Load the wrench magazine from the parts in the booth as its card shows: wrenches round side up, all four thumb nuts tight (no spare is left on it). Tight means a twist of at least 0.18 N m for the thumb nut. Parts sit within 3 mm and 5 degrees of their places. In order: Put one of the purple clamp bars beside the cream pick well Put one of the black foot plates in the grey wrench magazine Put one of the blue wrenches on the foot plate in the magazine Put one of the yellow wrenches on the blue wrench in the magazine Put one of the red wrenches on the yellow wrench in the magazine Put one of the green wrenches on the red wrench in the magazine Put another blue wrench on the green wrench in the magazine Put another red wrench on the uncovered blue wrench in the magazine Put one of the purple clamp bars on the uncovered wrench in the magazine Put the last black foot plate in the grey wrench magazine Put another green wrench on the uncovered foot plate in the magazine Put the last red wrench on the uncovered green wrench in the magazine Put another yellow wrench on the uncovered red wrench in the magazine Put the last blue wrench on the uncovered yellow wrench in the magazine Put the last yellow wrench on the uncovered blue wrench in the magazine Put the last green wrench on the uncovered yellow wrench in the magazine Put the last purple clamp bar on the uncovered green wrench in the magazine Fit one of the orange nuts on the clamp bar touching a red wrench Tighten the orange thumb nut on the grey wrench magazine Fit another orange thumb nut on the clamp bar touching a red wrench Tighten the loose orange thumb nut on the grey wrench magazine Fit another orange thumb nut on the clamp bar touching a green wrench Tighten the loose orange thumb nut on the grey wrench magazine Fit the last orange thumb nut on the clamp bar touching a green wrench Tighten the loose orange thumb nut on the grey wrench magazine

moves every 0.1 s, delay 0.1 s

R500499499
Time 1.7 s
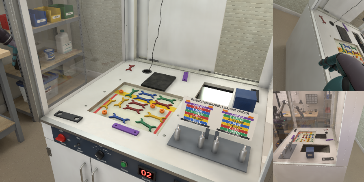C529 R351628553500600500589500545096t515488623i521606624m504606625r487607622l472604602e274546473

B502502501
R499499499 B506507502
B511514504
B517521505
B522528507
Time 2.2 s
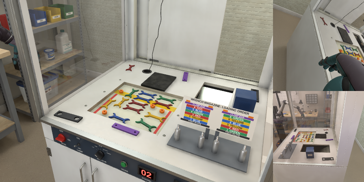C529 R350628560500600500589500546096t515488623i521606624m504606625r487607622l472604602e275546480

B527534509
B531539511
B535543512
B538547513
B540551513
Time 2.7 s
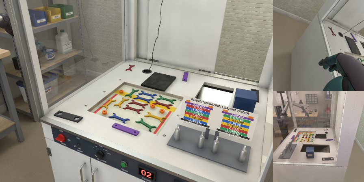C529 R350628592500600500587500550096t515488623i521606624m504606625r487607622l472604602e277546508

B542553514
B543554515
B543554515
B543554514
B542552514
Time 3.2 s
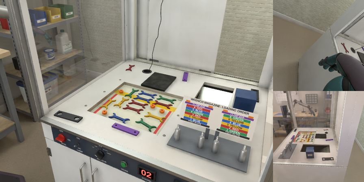C529 R347628633500600500584500555096t515488623i521606624m504606625r487607622l472604602e279546546

B539550514
B537546513
B534542511
B530537510
B525532508
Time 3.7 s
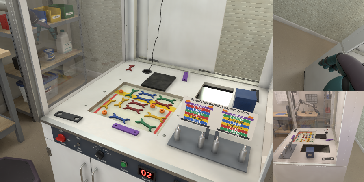C529 R343628668500600500581500558096t515488623i521606624m504606625r487607622l472604602e279546577

B520525507
B515519505
B510512503
hold
B502501501
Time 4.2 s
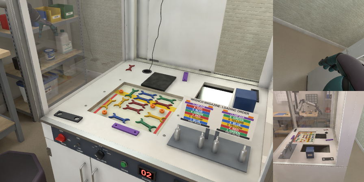C529 R341628680500600500580500560096t515488623i521606624m504606625r487607622l472604602e278546588

B505502500
B510505500
B514507500
B518509500
B522511500
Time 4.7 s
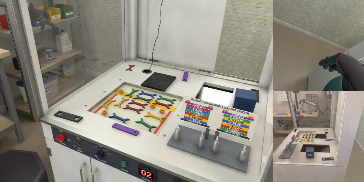C529 R343628685500600500580500560096t515488623i521606624m504606625r487607622l472604602e280546592

B526512500
B529514500
B533516500
B537518500
B540519500
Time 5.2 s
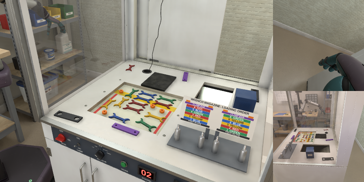C529 R351628700500600500580500560096t515488623i521606624m504606625r487607622l472604602e288546607

B543520499
B546522499
B550524500
B552525500
B555526500
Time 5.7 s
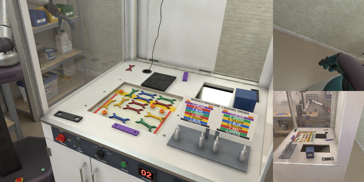C529 R366628728500600500580500560096t515488623i521606624m504606625r487607622l472604602e304546636

B557527500
B559528500
B561529499
R500499498 B563530499
B564531500
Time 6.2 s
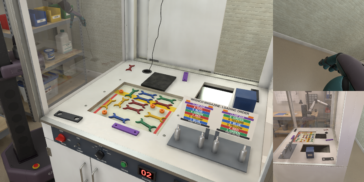C529 R381628756500600500580500559096t515488623i521606624m504606625r487607622l472604602e317546662

B565531500
B566532500
B567532500
B568532500
B568532499
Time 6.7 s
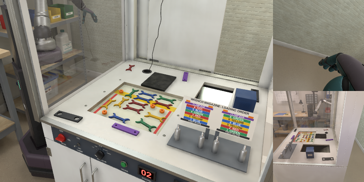C529 R400628792500600500580500559096t515488623i521606624m504606625r487607622l472604602e336546697

B567532499
B567532500
B567532500
B566532500
B564531500
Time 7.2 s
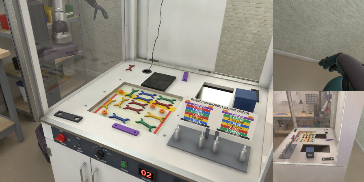C529 R420628828500600500580500559096t515488623i521606624m504606625r487607622l472604602e355546733

B563530500
B562529499
B560529499
B558528500
B556527500
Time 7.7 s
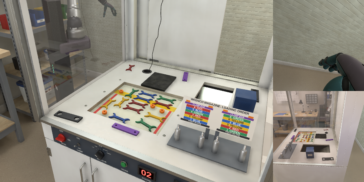C529 R438628861500600500581500559096t515488623i521606624m504606625r487607622l472604602e373546766

B554525500
B551524500
B548523500
B544522500
B541520500
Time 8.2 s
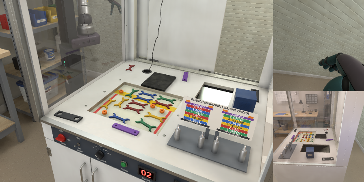C529 R452628888500600500581500559096t515488623i521606624m504606625r487607622l472604602e388546795

B538518499
B535516499
B531515500
B528513500
B524511500
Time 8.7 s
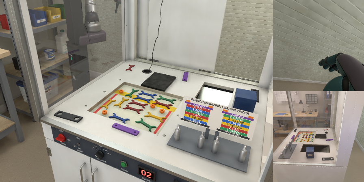C529 R463628907500600500581500559096t515488623i521606624m504606625r487607622l472604602e399546814

B520509500
B515508500
B511506500
B507504500
hold
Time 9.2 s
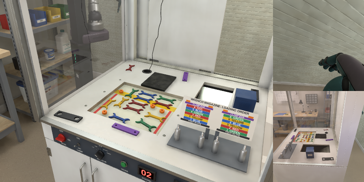C529 R467628916500600500581500559096t515488623i521606624m504606625r487607622l472604602e404546824

hold
hold
hold
R502500498
R505502495500500501500
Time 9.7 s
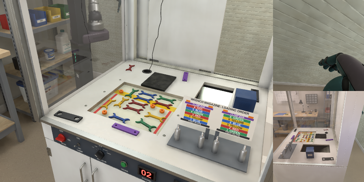C529 R467628916500600500581500559096t515488623i521606624m504606625r487607622l472604602e405546825

R509503491499501501500
R513505487499501502500
R517507484498501503500
R521509480498501504500
R525510476498502504500e522495495
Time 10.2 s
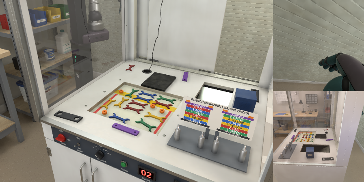C529 R473631911497600498581504558096t515488623i521606624m504606625r487607622l472604602e409545824

R527511472498502504500e525494493
R529512467498502505500e527493491
R530512464498502506500e528493489
R530513461498502506500e529493487
R529512458498502506500e530492484
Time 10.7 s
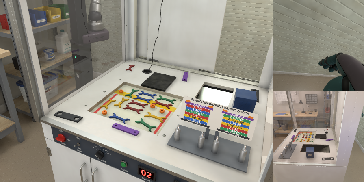C529 R484636899490599495582512556096t515488623i521606624m504606625r487607622l472604602e418542821

R528511455498501506500e530492481
R527510453499501506500e529491478
R526509451500501506500e528491475
R523508450501501505500e526491472
R521506449501501505500e524491470
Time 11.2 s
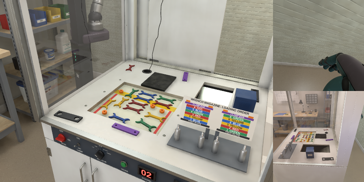C529 R496641879481598493582520554096t515488623i521606624m504606625r487607622l472604602e431539812

R518505449501500504500e521492468
R516503449501500504500e517492467
R513502449502500503500e513492465
R510501449502500502500e510492465
R507500450502499501500e506492465
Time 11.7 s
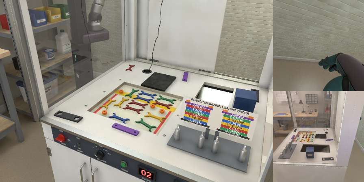C529 R503643858475597496581523554096t515488623i521606624m504606625r487607622l472604602e439535798

R505499452e502493467
R503499453501499499500e499493468
R501499455501499498500e496494470
R500499456501498498500e493494472
R498500458500498498500e491495475
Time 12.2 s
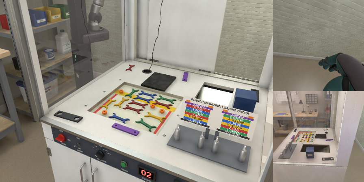C529 R504643838476597497580521556096t515488623i521606624m504606625r487607622l472604602e440532784

R497500461499499497500e489495478
R495500463499499497500e488496480
R494500465498499497500e487496483
R494500468498499497500e486496486
R494500470498499497500e487497489
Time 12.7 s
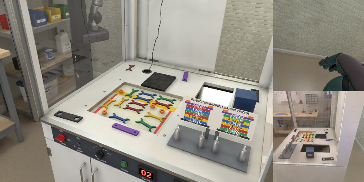C529 R503643821480598496580519557096t515488623i521606624m504606625r487607622l472604602e435530774

R494501473498499497500e487497491
R493502475498499498500e488498492
R494502479498499498500e489499494
R494501482498499498500e490499496
R495501485498499498500e492499497
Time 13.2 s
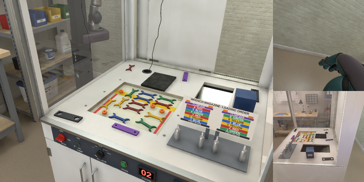C529 R500644811484598493580517558096t515488623i521606624m504606625r487607622l472604602e429528770

R495501487498499499500e494499498
R497501490e496499498
R497501494499500500500
hold
R499500498
